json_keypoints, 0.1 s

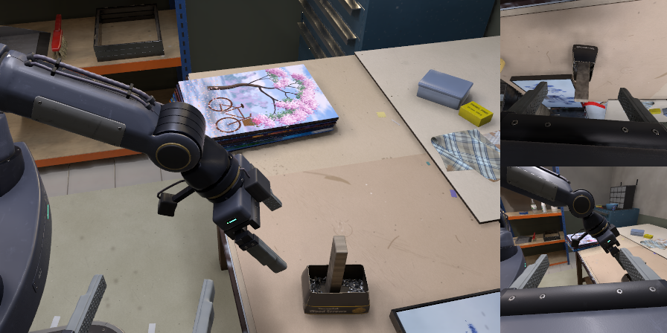R 366 -307 291, 31 95 -7, 95 -31 6, 110. L 544 -153 172, 56 -11 -82, 20 98 0, 110. Camera 402 -640 753, 16 73 -67, 98 -21 0
{"right": {"points": [329.3, -420.4, 299.7, 304.6, -286.8, 287.6, 428.1, -326.5, 295.2]}, "left": {"points": [476.4, -139.8, 269.8, 556.9, -89.7, 171.7, 531.0, -217.1, 171.5]}}

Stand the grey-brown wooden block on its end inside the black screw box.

{"done": true}
